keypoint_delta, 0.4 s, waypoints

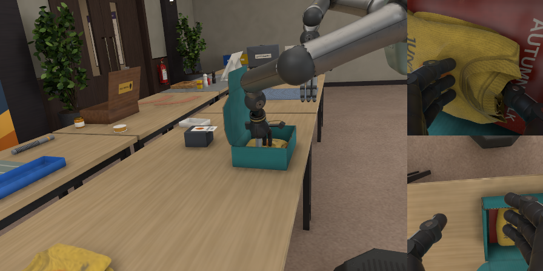R 427 266 1294, 0 100 0, -38 0 -93, 73, tips 0 -46 146, 23 44 147, 0 44 146, -23 44 147. L 198 435 1164, 15 92 35, -36 38 -85, 53, tips 0 37 145, 23 -32 147, 0 -33 146, -23 -32 147. Base. Camera 480, -3 30 96, 100 9 0

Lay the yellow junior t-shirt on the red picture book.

R500500500500500501500500501t500500500i500500500m500500500r500500500 L511490527456489397471545433t500506500i500493500m500492501r500491500
